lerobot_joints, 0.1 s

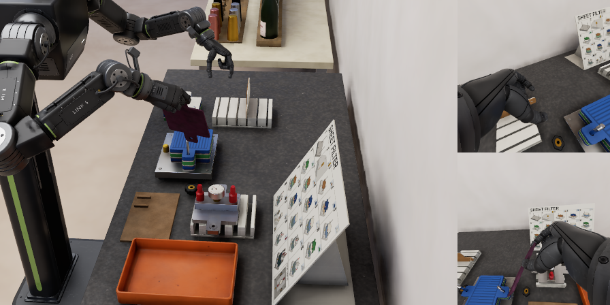R joints 0 65 7 136 63 -59 75, 451 -229 1143, 19 68 -70, 96 -28 -1, 19, tips 13 17 104, 13 60 105, 5 38 53, -9 36 47, -18 35 43. L joints 17 42 -18 114 51 -66 41, 513 185 1010, 0 -50 -87, -100 0 0, 34, tips 12 -7 105, 12 -71 105, 5 -37 62, -8 -34 55, -18 -33 50. Torso joints 820. Base. Camera 698 -1558 1882, -8 83 -56, 100 8 -1
{"right_j1.pos": -0.1, "right_j2.pos": 65.1, "right_j3.pos": 7.4, "right_j4.pos": 136.1, "right_j5.pos": 63.1, "right_j6.pos": -58.7, "right_j7.pos": 75.2, "right_grip.pos": 24, "right_thumb_x.pos": 13.4, "right_thumb_y.pos": 17.4, "right_thumb_z.pos": 104.4, "right_index_x.pos": 12.7, "right_index_y.pos": 60.3, "right_index_z.pos": 105.4, "right_middle_x.pos": 5.2, "right_middle_y.pos": 37.7, "right_middle_z.pos": 52.8, "right_ring_x.pos": -8.7, "right_ring_y.pos": 36.3, "right_ring_z.pos": 47.4, "right_little_x.pos": -18.5, "right_little_y.pos": 34.9, "right_little_z.pos": 43.1, "left_j1.pos": 17.4, "left_j2.pos": 42.0, "left_j3.pos": -17.6, "left_j4.pos": 114.4, "left_j5.pos": 50.7, "left_j6.pos": -66.0, "left_j7.pos": 41.5, "left_grip.pos": 42, "left_thumb_x.pos": 12.0, "left_thumb_y.pos": -7.5, "left_thumb_z.pos": 104.5, "left_index_x.pos": 12.3, "left_index_y.pos": -70.8, "left_index_z.pos": 105.3, "left_middle_x.pos": 5.3, "left_middle_y.pos": -36.6, "left_middle_z.pos": 62.1, "left_ring_x.pos": -7.9, "left_ring_y.pos": -34.0, "left_ring_z.pos": 54.9, "left_little_x.pos": -18.3, "left_little_y.pos": -32.6, "left_little_z.pos": 50.0, "t1.pos": 820.4, "forward.pos": 0.0, "left.pos": 0.0, "turn_left.pos": 0.0}

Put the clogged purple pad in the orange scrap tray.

{"right_j1.pos": -14.8, "right_j2.pos": 61.8, "right_j3.pos": 25.6, "right_j4.pos": 134.9, "right_j5.pos": 61.5, "right_j6.pos": -62.9, "right_j7.pos": 73.4, "right_grip.pos": 6, "right_thumb_x.pos": 14.5, "right_thumb_y.pos": 35.7, "right_thumb_z.pos": 99.6, "right_index_x.pos": 14.9, "right_index_y.pos": 42.8, "right_index_z.pos": 100.8, "right_middle_x.pos": 5.2, "right_middle_y.pos": 37.9, "right_middle_z.pos": 53.4, "right_ring_x.pos": -8.9, "right_ring_y.pos": 35.7, "right_ring_z.pos": 48.0, "right_little_x.pos": -18.2, "right_little_y.pos": 34.9, "right_little_z.pos": 43.1, "left_j1.pos": 21.8, "left_j2.pos": 43.3, "left_j3.pos": -18.5, "left_j4.pos": 102.9, "left_j5.pos": 53.4, "left_j6.pos": -63.6, "left_j7.pos": 31.9, "left_grip.pos": 42, "left_thumb_x.pos": 12.1, "left_thumb_y.pos": -7.0, "left_thumb_z.pos": 104.5, "left_index_x.pos": 12.3, "left_index_y.pos": -70.9, "left_index_z.pos": 105.3, "left_middle_x.pos": 5.3, "left_middle_y.pos": -36.6, "left_middle_z.pos": 61.8, "left_ring_x.pos": -7.9, "left_ring_y.pos": -34.4, "left_ring_z.pos": 54.8, "left_little_x.pos": -18.2, "left_little_y.pos": -32.7, "left_little_z.pos": 49.5, "t1.pos": 819.8, "forward.pos": 0.1, "left.pos": 0.2, "turn_left.pos": 0.0}
